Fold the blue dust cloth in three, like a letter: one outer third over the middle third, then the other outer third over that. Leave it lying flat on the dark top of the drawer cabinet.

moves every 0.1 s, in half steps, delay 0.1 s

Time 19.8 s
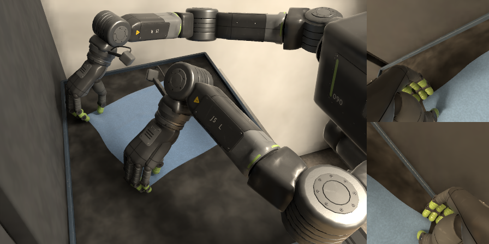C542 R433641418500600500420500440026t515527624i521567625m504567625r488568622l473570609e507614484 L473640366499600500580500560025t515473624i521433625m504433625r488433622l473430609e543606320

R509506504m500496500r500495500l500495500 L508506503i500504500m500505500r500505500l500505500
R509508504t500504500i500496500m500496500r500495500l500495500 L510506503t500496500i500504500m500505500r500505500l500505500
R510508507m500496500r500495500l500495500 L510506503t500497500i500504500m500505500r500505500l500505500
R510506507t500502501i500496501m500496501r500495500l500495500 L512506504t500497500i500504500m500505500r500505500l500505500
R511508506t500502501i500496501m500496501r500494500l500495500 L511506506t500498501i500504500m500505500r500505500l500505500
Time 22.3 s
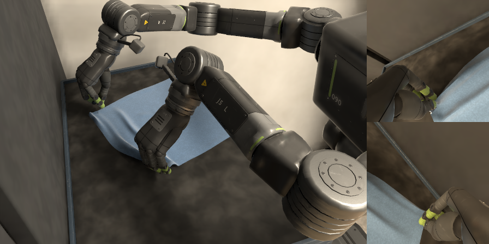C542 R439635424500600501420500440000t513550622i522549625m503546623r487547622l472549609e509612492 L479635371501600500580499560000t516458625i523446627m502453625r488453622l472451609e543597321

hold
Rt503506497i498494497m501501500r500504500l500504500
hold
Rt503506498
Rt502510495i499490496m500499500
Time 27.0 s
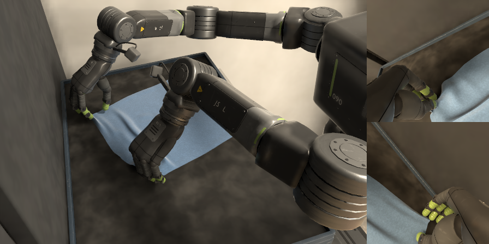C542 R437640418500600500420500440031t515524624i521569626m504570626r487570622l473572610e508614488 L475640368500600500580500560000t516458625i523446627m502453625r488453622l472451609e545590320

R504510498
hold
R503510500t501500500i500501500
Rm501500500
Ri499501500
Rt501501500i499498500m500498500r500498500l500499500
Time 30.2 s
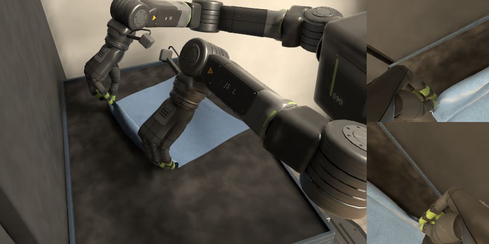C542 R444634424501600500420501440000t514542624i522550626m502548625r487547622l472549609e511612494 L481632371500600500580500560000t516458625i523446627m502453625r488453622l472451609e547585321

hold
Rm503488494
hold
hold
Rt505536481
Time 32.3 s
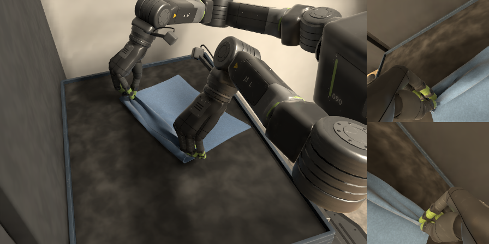C542 R457638435500600500420500440000t514543624i522551626m502548626r487547622l472549609e520615509 L497638383499600500580501560000t516458625i523446627m502453625r488453622l472451609e545586323

R506498502t505532482i497478489m503490494r500501500l500501501 L504498501502500497500t503465481i496523490m503508495r500499500l500499500
R508498503501500498500t503517491i498490495m502499497r500508500l498507501 L506500502504500495500t501481490i497509496m502500497r499492501l500494500
R509500504504500495500t501495499i499507499m501512500r500513501l499514501 L508500503505500494500t499504498i498495499m500486500r499485501l499485501
R509500504508500493500t501483501i499515500m502517500r500518500l500516500 L509500504506500492500t497516500i499488499m499483500r500484500l500479501
R512500504510500490500t501480501i499517500m502517500 L509500504507500490500t497519500i500485499m499483500l501485500
R515500504508500489500i500512499l501507499 L506502505508500489500t498516501i500489499m500489500r501492499
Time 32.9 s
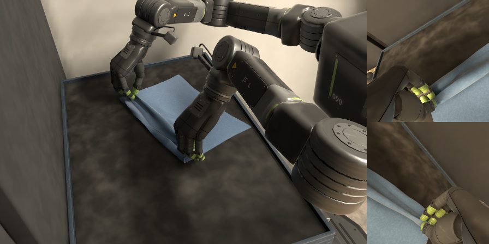C542 R458639436503600502420504440003t515540623i521557625m503558626r487559622l471561610e520615509 L498639384503600503580496560003t516460623i521442626m504442625r487441623l471438610e545587323

R515498504508498489500t500494500i500504499m501504499r500504500l501505500 L506500505508500489500t499506500i500496499m499496500l501498499
R516498505507498490500t500499500i500499500 L507498508507500490500t500500501i500501500r500496500
R520498510t500501500m500499500 L514498511t500499500
R526498515 L522498514r500499500
R530498520 L530498517
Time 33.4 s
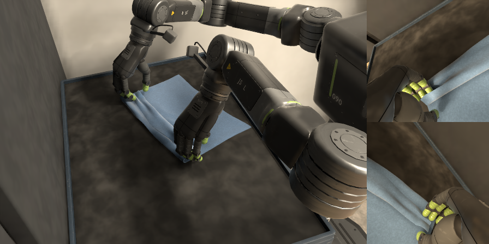C542 R461639438511599508421514440028t515525624i521568625m504568625r487568622l472570610e519614508 L500639386511599508579486559027t515474625i521432626m504432625r487432622l473430609e545588323

R533496520 L531494521
R530490517 L528490519e500482513
R523486513 L522488514e503472512
R517490510 L518492509e506474509
R514498508 L515498506e504480508
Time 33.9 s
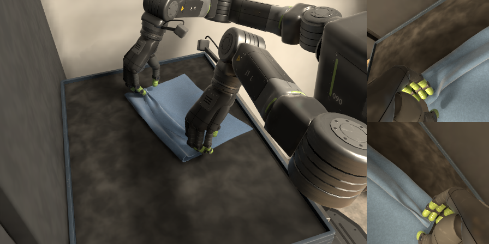C542 R468638443511599508421514440027t515526624i521567626m504567625r487568622l472570610e524613514 L506638391511599508579486559027t515474624i521433626m504432625r488432622l473430609e545584326

R509506504 L509506504e501492506
R506510502 L506510502e498500506
L504510501e496506505
L503500500e499500502
R504488498 L503488500
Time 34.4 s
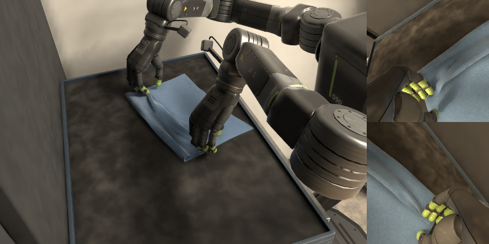C542 R469639444511599508421514440026t515526624i521567626m504567625r487568622l472570610e525614515 L507639391511599508579486559027t515474624i521433626m504432625r488432622l473430609e545583326

R506478502m499501501 L506478502
R519474512498500503500 L522474511498500503500
R536474525494500508500 L536474525495500506500e507460528
R557480544492502511500 L560482543492500511500e510442550
R569488555490500513500 L575488554489500514500e512436567
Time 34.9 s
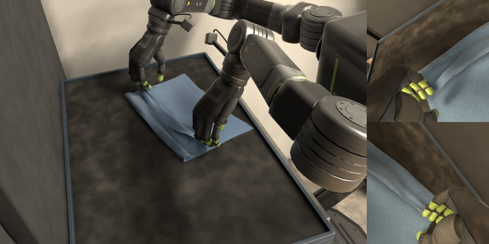C542 R473635447508600506421510440027t515526624i521567626m503568626r487568622l472570610e531612522 L511635395509599507580489560027t515474624i521433626m504432625r488432622l473430609e546576331

R567498551490500513500 L573498550490500513500e509450567
R554506538493500510500 L557504538493500510500
R531506519496500505500 L531508519496500505500
hold
hold
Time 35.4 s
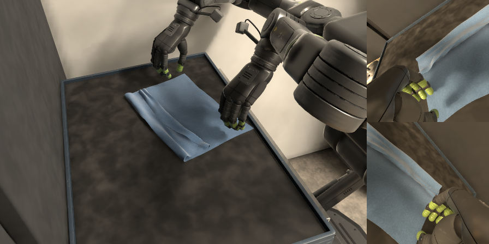C542 R485635457499600500420500440027t515526624i521567626m503568626r487568622l472570610e547610532 L524635404500600500580500560027t515474624i521433626m504432625r488432622l473430609e547569342

L500498497
hold
hold
hold
R500498500 L502498501
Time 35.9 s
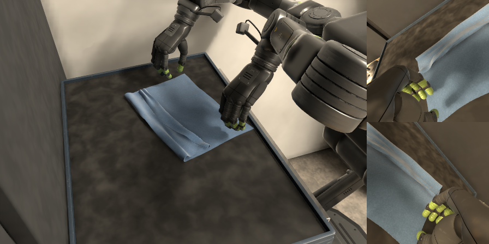C542 R485635456500600500420500440027t515526624i521567626m503568626r487568622l472570610e547610532 L524635404500600500580500560027t515474624i521433626m504432625r488432622l473430609e547569342

R500498500
hold
hold
hold
R494494488494500501500t500504501i500494500m501494500r500494500l500495500 L485494496502502504500t500496500i500506500m500505500r500505500l500505500
R484490478490498500500 L468490496506504509500
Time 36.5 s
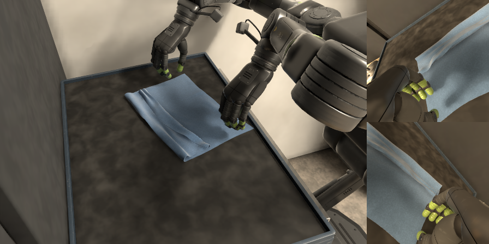C542 R485635457500600500420500440027t515526624i521567626m503568626r487568622l472570610e547610532 L524635404500600500580500560027t515474624i521433626m504432625r488432622l473430609e547570342

R474488465486498499500t500504500m500494499r500494500l500494500 L448488493508506513500i500506500m500505500r500505500l500505500
R467490457484498498500t500501499m500498499 L435490493508508516500t500496501m500504500r500503500l500503500
R460490450478498499500t500507498i500496499m500497499 L420492492509510522500t500497500r500502500
R455492443474496498500t500502500i500499500m500499500 L413494492510512523500t500499500i500502500m500501500
R453494439474496498500t500503499i500497499 L408496493511512526500t500498500i500500499e497516478
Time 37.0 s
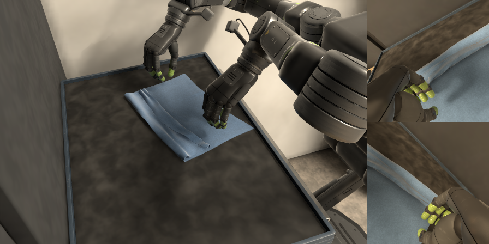C542 R478634448501599488421494439015t515531624i521561625m504561625r487561622l472563610e541612529 L511633404490599506583505556015t515469625i521439626m504439625r488438622l472436609e547571338

R453496439474496498500t501510497i500494498m500497499 L406496491511512526500t500499500e496518479
R458500443476496499500t499500500i501500500m500499500 L415500493512510524500i500499500e495520481
R463502452478498499500t500505499i500498499m500498499 L426502492510510520500
R472506461483498500500t499495503i500505502m500502501 L442506494510508517500
R479506469486498499500i500503501 L455506496506506515500
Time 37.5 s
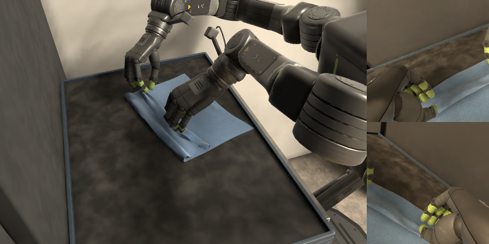C542 R466634433504594467423482439006t515537623i521557624m504558624r487561622l472563610e530617520 L487634402472594516586517548013t515467624i521439626m504439625r488439622l472437609e546577332

R489504482 L474504498
R496498492t500498500 L491500498
hold
hold
hold
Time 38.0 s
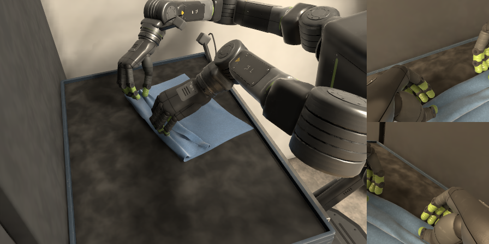C542 R464635430505592462423479439012t515533625i521560625m504560625r487561622l472563610e529618519 L482635402467593519586521547013t515467624i521439626m504439625r488439622l472437609e545579331

hold
hold
R502498497 L502498497
hold
hold
L501498498
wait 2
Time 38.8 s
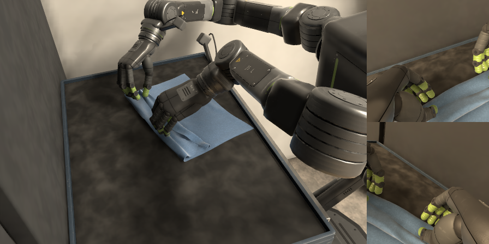C542 R464635429505592462423479439013t515533624i521560625m504560625r487561622l472563610e529618519 L481635402467593519586521547013t515467624i521439626m504439625r488439622l472437609e545579331

R503504500 L503504500
R503514500 L502514501502502501500
R503522500 L502522501
R504522498 L500524500
R504516498 L501518498
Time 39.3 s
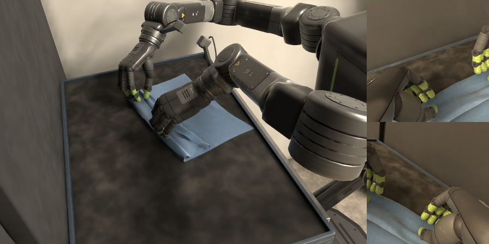C542 R464637430505592462423479439013t515533624i521560625m504560625r487561622l472563610e529619519 L481637402467592520586521546013t515467624i521439626m504439625r488439622l472437609e544581331

R504508498 L501510498
R502502497
R502502497 L500502500
L500502500
hold
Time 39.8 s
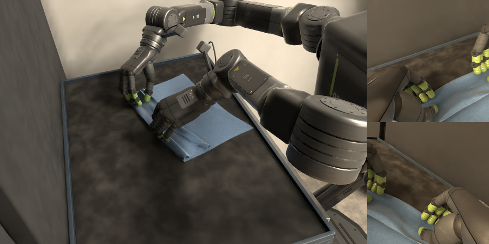C542 R464640429505592462423479439012t515534624i521560625m504560625r487561622l472563610e530619520 L481640402467592520586521546012t515466624i521439626m504439625r488439622l472437609e544582331

hold
R503502500502500497500t500493501i500506500m500506500r500506500l500505500 L504502498501500496500t499508501i500495500m500495500r500495500l500495500
R503502502504500495500t500486500i500511500m500511500r500509499l500511500 L507502498502498494500t499516500i500489500m500489500r500490500l500490500
R505502504505500494500t500481500i500512500m500512500r501511499l500512500 L508504499503498492500t499520500i500488500m500488500r500490500l501490500
R508502503506500495500t499480500m500511500r500510500 L509504502503500492500t499520500r500492500l500492500
R509502502506500495500t498483500i500504500r500506500 L510504503503500492500t498517500
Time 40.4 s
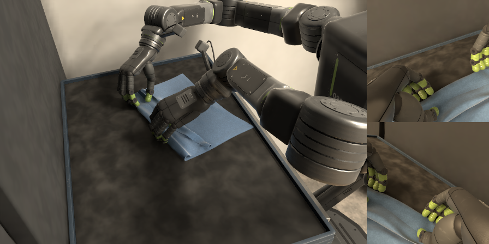C542 R464640430507593464423482439027t517527624i521569625m504569625r487569621l472572610e529619519 L481640402469593521586518547028t516473624i521430626m504430625r488430622l473428609e544583331

R509504502505500494500t498487500m500502500 L510504503502500494500t497514500
R508504503504500495500t497491500 L510504503502500494500r500499500
R508504503504500495500m500499500 L509506502t496507501
R508504503t496496501 L509504502501500496500t496504501
R508504503504500498500t496498501 L509504502t496502501
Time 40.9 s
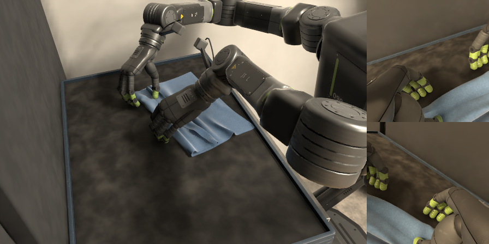C542 R466640431511594467422488439045t517514623i521573626m504574625r487575621l472576610e528619518 L483640403474594523587512548045t517486624i521427626m504426625r488426622l472424609e544583330

Rt496500501 L509504502500500497500t496501501
Rt496500501 Lt495500501
Rt495500501
Rt495500500 Lt495501500
Rt495501500 Lt495501500
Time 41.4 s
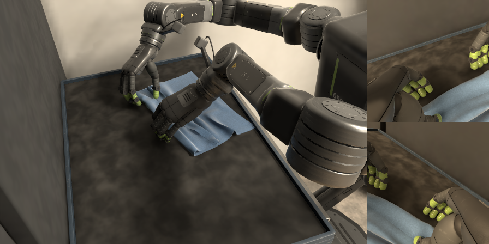C542 R466640431512594468422490439042t516517625i521573626m504574625r487575621l472576610e528618518 L484639404476594524587510548041t516483625i521427626m504426625r488426622l472424609e544583330

Rt494501500 L500506497t495500500
R494504495t494502500 L495506494
R486504489 L488504486t495499499
R475504481t495502499 L477504477
R467504475t495502499 L467504470t495498499
R462502471t495502499 L463504467t495498499
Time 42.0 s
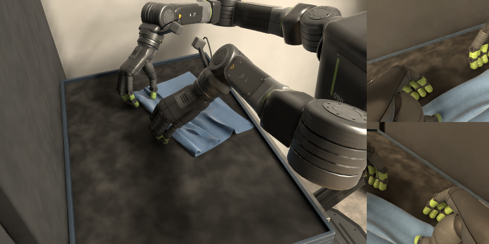C542 R463640429512594468422490439040t515519625i521573626m504574625r487575621l472576610e525619515 L481639402476594524587510548041t515482624i521427626m504426625r488426622l472424609e544584329

R462500471t495502499 L463502467
R465500473 L466502469t495498500
R470500477 L472502474
R479500484 L482502481t496499500
R487500490t496500500r500499500 L490502487
